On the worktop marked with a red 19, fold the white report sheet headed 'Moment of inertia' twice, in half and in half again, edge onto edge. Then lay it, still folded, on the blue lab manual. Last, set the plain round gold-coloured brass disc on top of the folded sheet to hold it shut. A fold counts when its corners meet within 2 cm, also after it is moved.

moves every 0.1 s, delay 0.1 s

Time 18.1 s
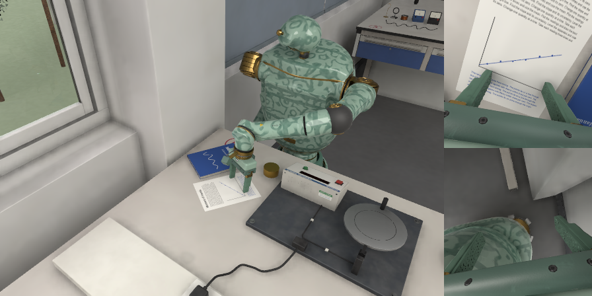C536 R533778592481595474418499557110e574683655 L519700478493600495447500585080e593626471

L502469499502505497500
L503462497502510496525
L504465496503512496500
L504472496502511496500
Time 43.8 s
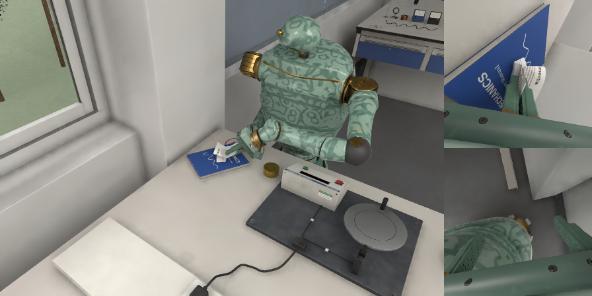C536 R533778592481595474418499557110e574683655 L509692511421560514441420510002e612652463

L512505498
L510506499e509501498
L506504500
L503501500
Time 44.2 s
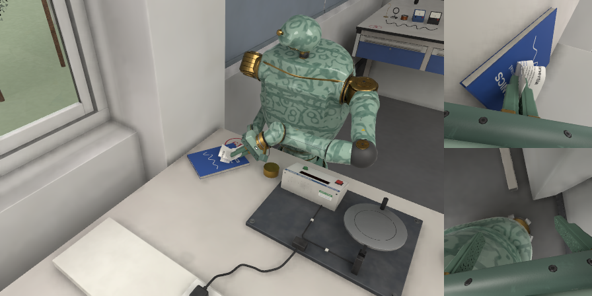C536 R533778592481595474418499557110e574682655 L513694511421560514441420510002e616652462

hold
hold
L493499502
L486499503
L481499503
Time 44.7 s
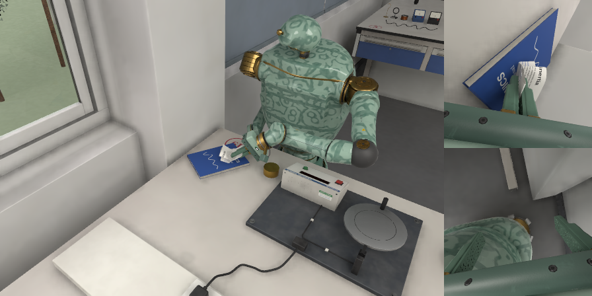C536 R533778592481595474418499557110e574682655 L511694511421560514441420510002e613653462

L480499504
L482499504
L484499503500500500514
L489497502
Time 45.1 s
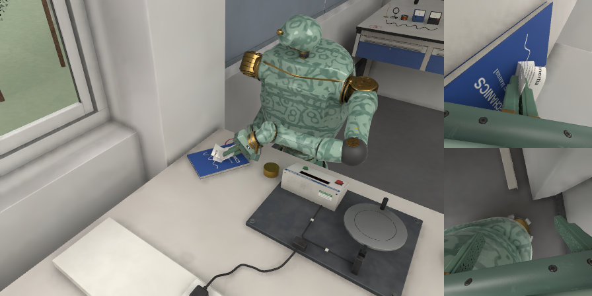C536 R533778592481595474418499557110e574682655 L504694512421560514441420510002e606652465

L494495502500500500535
L495492501
L497496501
L504493499e503493497
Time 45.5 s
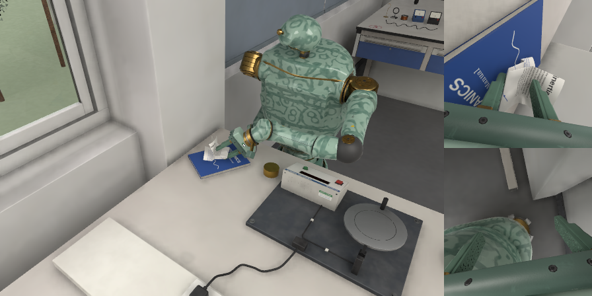C536 R533778592481595474418499557110e574682655 L501691513421560514441420510039e604650465

L517492497e514493492
L528492495e524494489
L533490494e529493488
L532480495e528485489
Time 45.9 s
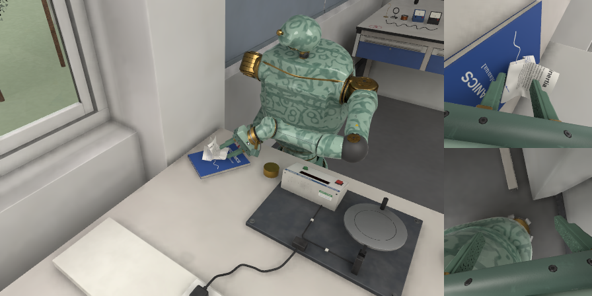C536 R533778592481595474418499557110e574682655 L508688511421560514441420510039e613648462

L528472495e525478491
L519471497e517477494
L512476499e511480496
L505486499
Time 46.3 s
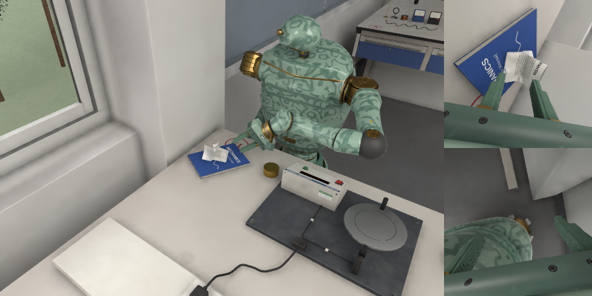C536 R533778592481595474418499557110e574683655 L518678510421560514441420510039e621639459

L502494500
hold
hold
L496504502499501493491
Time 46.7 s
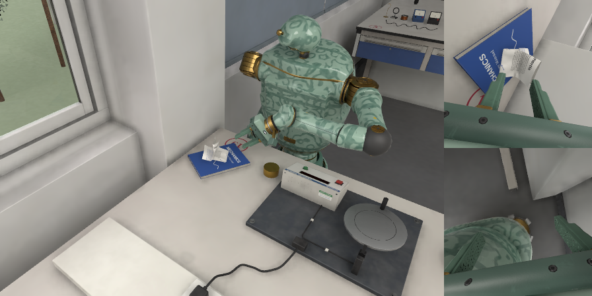C536 R533778592481595474418499557110e574682655 L519676510421560514441420510039e621638459

L493509504497501485474
L489513507495501476500
L488516508494501470487
L488516508494502470500
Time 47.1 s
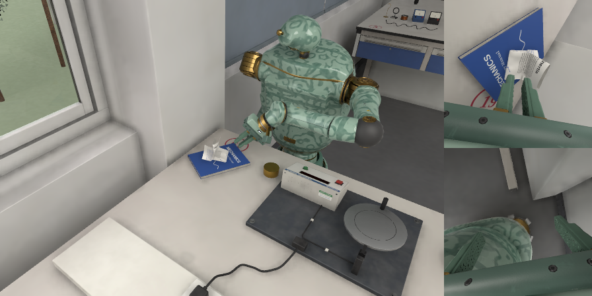C536 R533778592481595474418499557110e574682655 L516680511439579511423438514000e605624465

L489516508495502474500
L487518507497501484500
L484521507
L484522505
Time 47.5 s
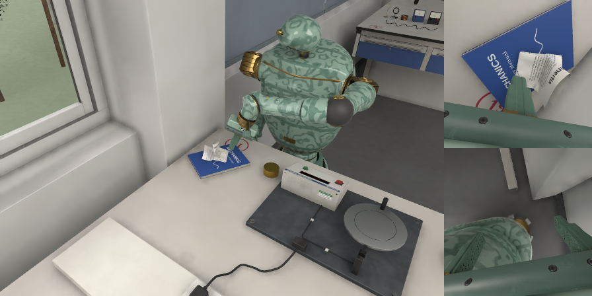C536 R533778592481595474418499557110e574682655 L510688514467594507408466519000e589622474

L486520504
L490517502
L494514502
L498508501500500500500
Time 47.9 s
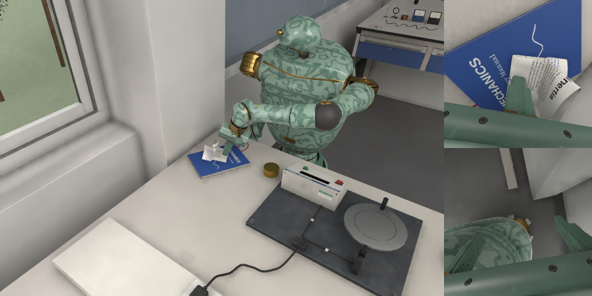C536 R533778592481595474418499557110e574682655 L505696515466594507408466519000e585628477

hold
L500503500
hold
L500503500500500500518
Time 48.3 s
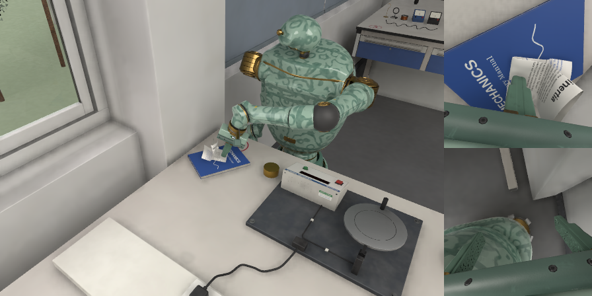C536 R533778592481595474418499557110e574682655 L504697515466594507408466519000e584628477

L497502500499500497500
L494502501498500493535
L490504502498500490500
L489506503498500488523
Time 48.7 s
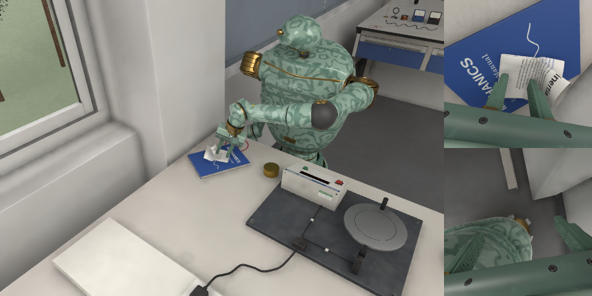C536 R533778592481595474418499557110e574683655 L502695516472596505406472520040e580627481

L486505503498500489500
L487507503497500489520
L487506503498500490500
L488506503498500491500
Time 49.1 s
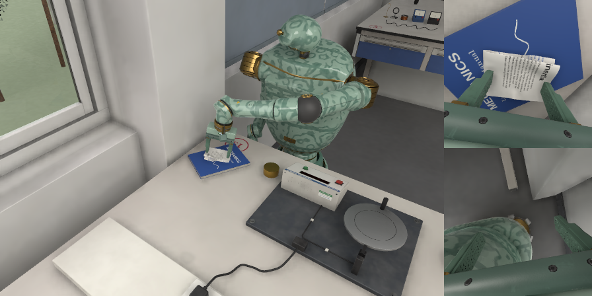C536 R533778592481595474418499557110e574683655 L497696517490599502403489520082e569629494

L491500502499500495500
L496493502500500501500
L500483500501500507500
L501473499502500512500
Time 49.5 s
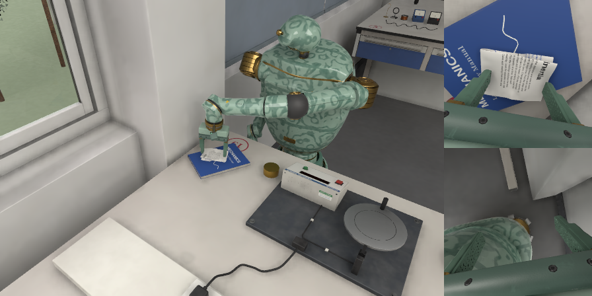C536 R533778592481595474418500557110e574682655 L494695518495600501402495520082e568628497

L501467500503500515500
L502464500504500516500
L502468500504500514500
L501476500503500511500
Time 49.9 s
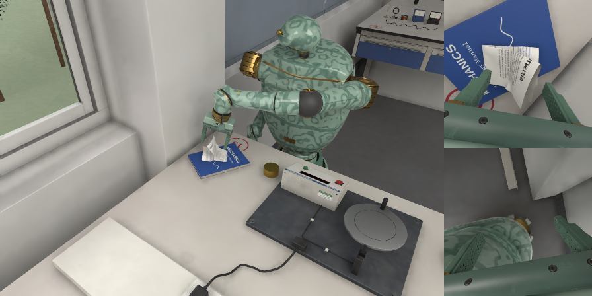C536 R533778592481595474418500557110e574682655 L495681517474596505406473520082e577620486

L500487500
L500495500
L500499500500500500500
hold
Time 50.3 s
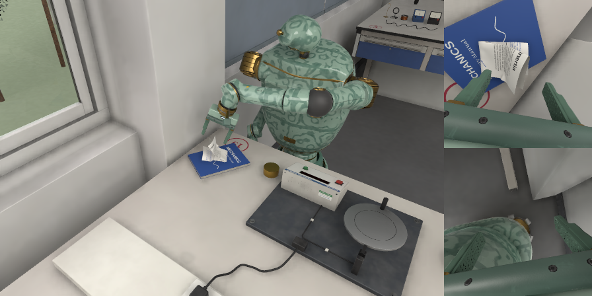C536 R533778592481595474418499557110e574682655 L495676517467594507408466519082e579619484

hold
hold
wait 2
L509500497498506500500
L518499493496513500503
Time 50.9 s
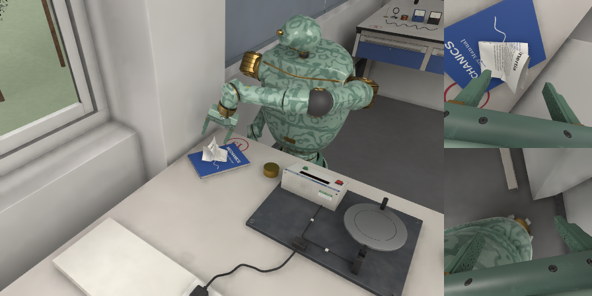C536 R533778592481595474418500557110e574682655 L495676517467594507408466520082e580619483

L530497487494521499500
L539497484492528498500
L545497481490532498500
L546497480490533498500
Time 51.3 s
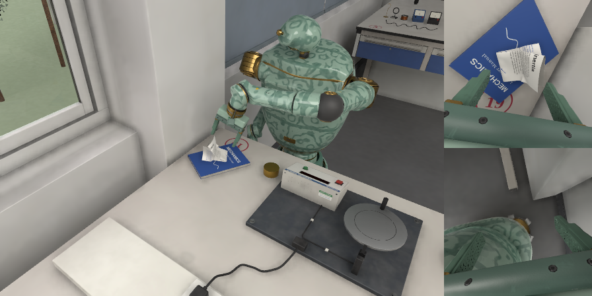C536 R533778592481595474418500557110e574682655 L508676512470595508420471552085e592619473

L547497480490534497500
L547497480489534497503
L547497480489534497500
L547497480490534497500
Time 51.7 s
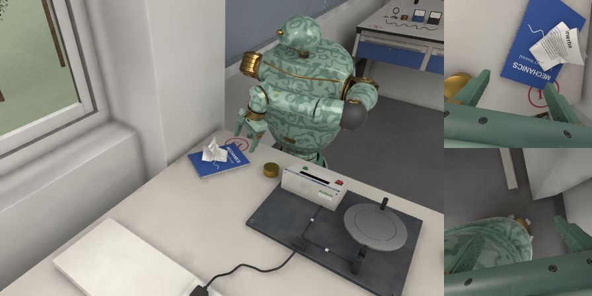C536 R533778592481595474418500557110e574682655 L528674503476597506454483587088e607621464

L544499480490534497500
L540503482490532497500
L531515487493523498500
L520527491496513498500
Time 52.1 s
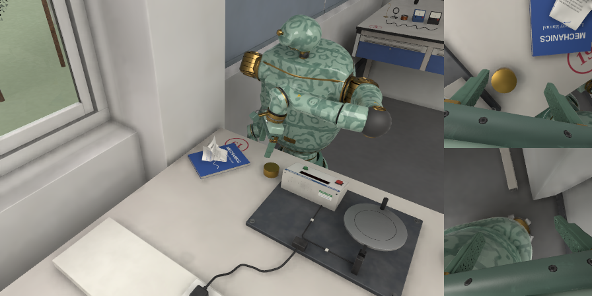C536 R533778592481595474418500557110e574682655 L546675496481598502499498600088e621625460

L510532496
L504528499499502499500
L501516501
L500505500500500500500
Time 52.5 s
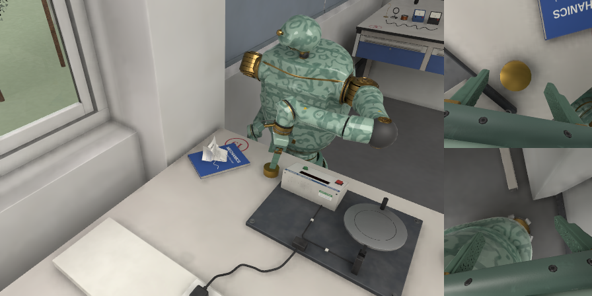C536 R533778592481595474418499557110e574682655 L549686494483598501506500600088e623631459

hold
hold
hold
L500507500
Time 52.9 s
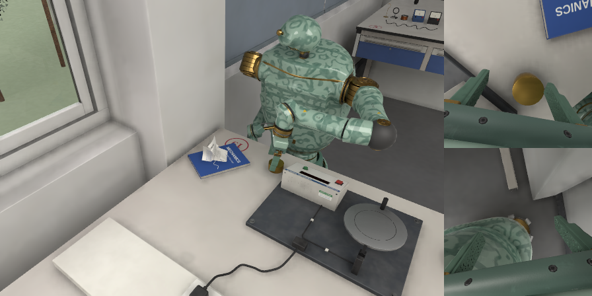C536 R533778592481595474418499557110e574682655 L549687494483598501506500600088e623632459

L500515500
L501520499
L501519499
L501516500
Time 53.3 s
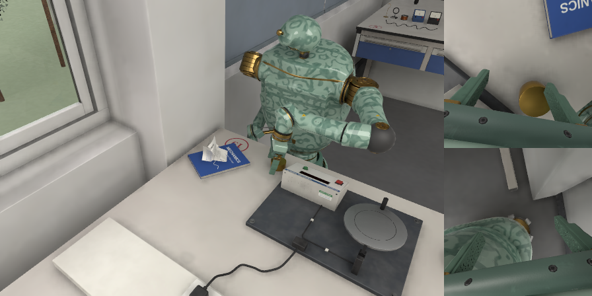C536 R533778592481595474418499557110e574682655 L549693494482598501506500600088e623636458

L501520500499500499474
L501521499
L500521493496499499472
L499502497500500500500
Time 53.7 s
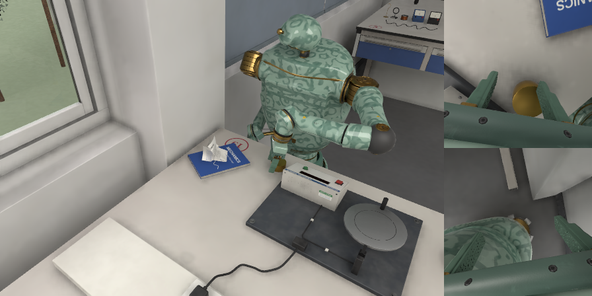C536 R533778592481595473418500557110e574683655 L549693496482598506507495600049e624637458

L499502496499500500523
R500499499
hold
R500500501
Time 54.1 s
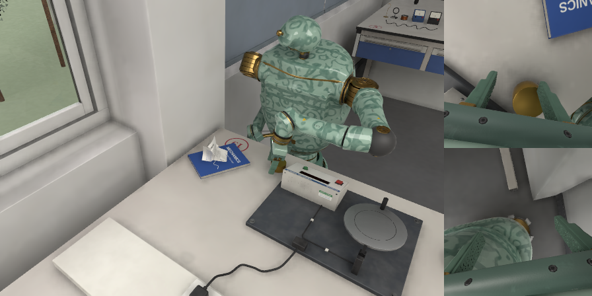C536 R533778591481595474418499557110e574683655 L549693495482598507506494600064e624637458

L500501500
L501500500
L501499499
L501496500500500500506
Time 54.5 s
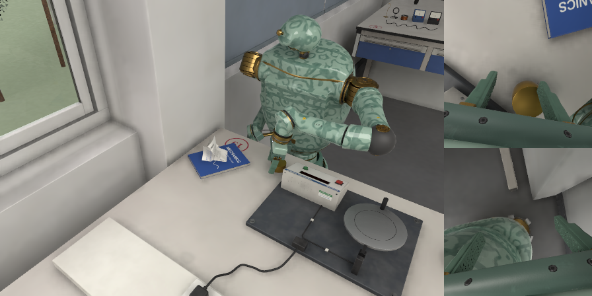C536 R533778592481595474418499557110e574683655 L549693495482598506506496600065e624637458

L501489501
L504484504499504501512
L511487510498514503500
L516491514498521505507
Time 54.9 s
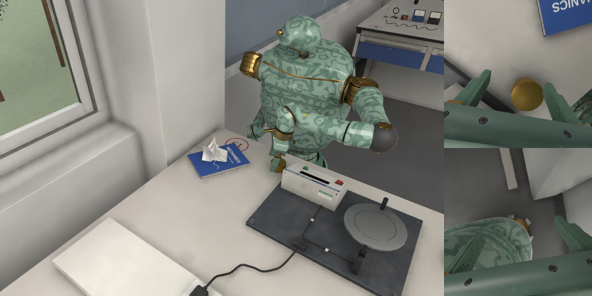C536 R533778592481595474418500557110e574683655 L550689496481598506511496599083e624635458

L517496515498521505500
L514498513498516504500
L508499507499509502500
L502499502
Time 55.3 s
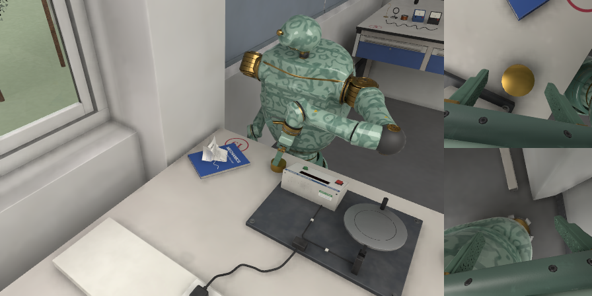C536 R533778591481595474418499557110e574683655 L557687502477597508538501593090e631636458

hold
hold
L500508500
L501515500
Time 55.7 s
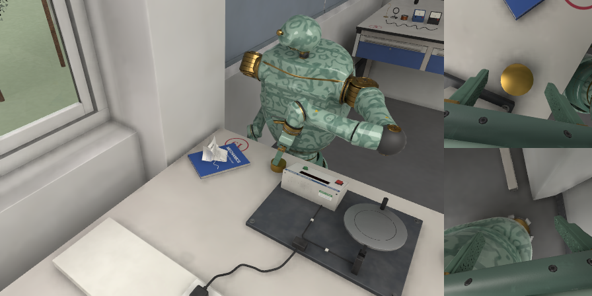C536 R533778592481595474418499557110e574683655 L557688502477597508538501593090e631637458

L501520500
L501519500
L501517500
L501513500500500500472
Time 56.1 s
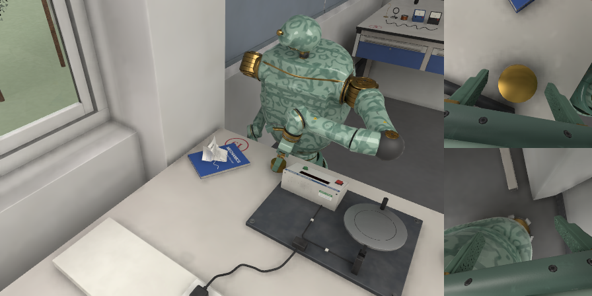C536 R533778591481595474418499557110e574683655 L557696501477597509538501593090e631643458

L500508501
L500504501500500500468
hold
hold
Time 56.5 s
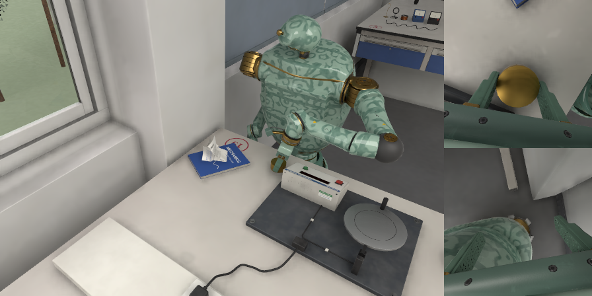C536 R533778592481595474418499557110e574683655 L557698502477597509538501593059e631644458

hold
L500490500
L500478500
L500463501
L499453501
L491452503500499500500
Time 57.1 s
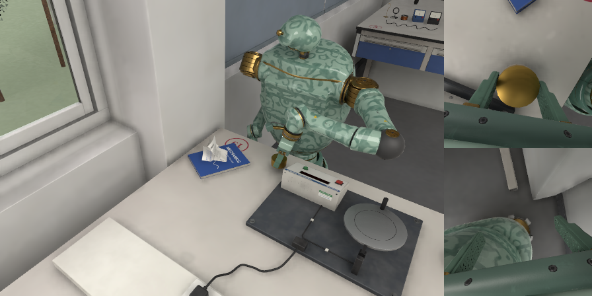C536 R533778591481595474418499557110e574683655 L557688502477597509538500593059e631635458

L479458506500497500500
L462473510500495501500
L447485513500494501500e448491513
L441493515500493501500e442497518
